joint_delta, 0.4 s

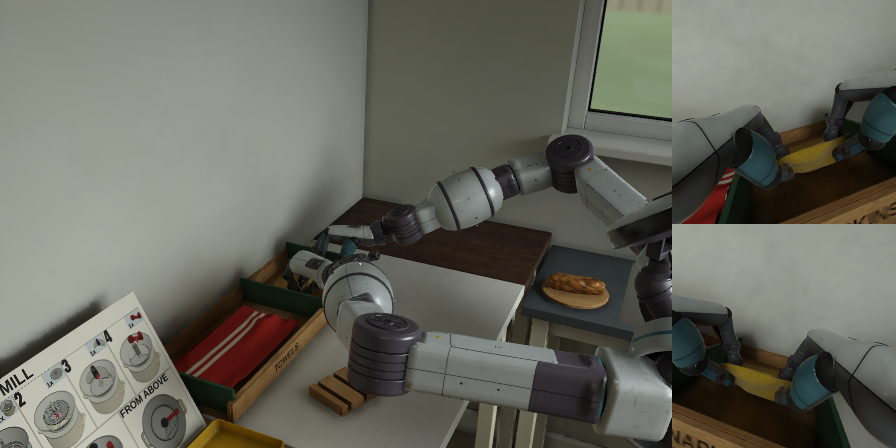R joints -31 137 50 88 20 -12 116, 991 -191 889, 39 41 -82, 90 4 44, 0, tips 21 43 154, 30 63 155, 6 64 156. L joints 133 24 -104 87 27 -44 106, 985 -88 889, 43 -37 -82, -90 -5 -44, 0, tips 21 -42 154, 30 -61 155, 5 -62 155. Torso joints 256. Base. Camera 131 1349 1803, 43 -81 -41, -88 -47 1

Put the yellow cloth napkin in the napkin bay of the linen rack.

R523507467510487507536500t502519494i499487495m501492496 L505503499511517493493501t501482494i499510496m501507496 T497 B500500500
